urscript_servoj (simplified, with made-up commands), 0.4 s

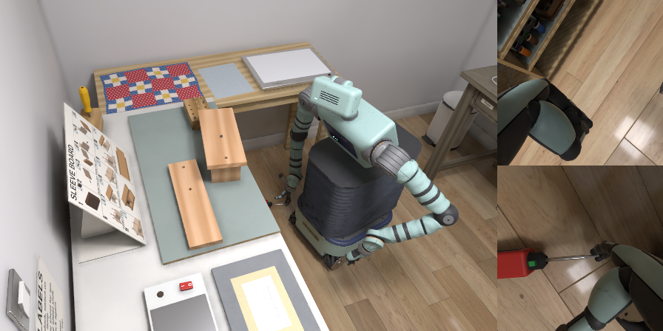R joints 19 22 -59 40 -45 -19 -60, 220 -288 103, 77 0 -64, -64 0 -77, 81, tips 13 -31 88, 18 110 89, 4 110 91. L joints -12 49 -17 117 32 -46 25, 264 319 339, -28 12 -95, -88 38 30, 0, tips 18 -37 68, 15 -39 104, 5 -37 62. Torso joints 5. Base. Camera 1230 825 1867, -40 -58 -70, -85 53 5
right: servoj([0.3394, 0.3883, -1.0287, 0.6943, -0.7863, -0.3393, -1.0496])
right: rq_move(0)
right: set_thumb([0.013, -0.031, 0.088])
right: set_index([0.018, 0.110, 0.089])
right: set_middle([0.004, 0.110, 0.091])
left: servoj([-0.2047, 0.8624, -0.2998, 2.0501, 0.5612, -0.8111, 0.4383])
left: rq_move(255)
left: set_thumb([0.018, -0.037, 0.068])
left: set_index([0.015, -0.039, 0.104])
left: set_middle([0.005, -0.037, 0.062])
set_torso([0.005])
set_base([0.000, 0.000, 0.0000])

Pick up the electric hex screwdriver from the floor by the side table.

right: servoj([0.3037, 0.4016, -0.9926, 0.7394, -0.9048, -0.3704, -0.9703])
right: set_middle([0.005, 0.110, 0.092])
left: set_index([0.014, -0.040, 0.104])
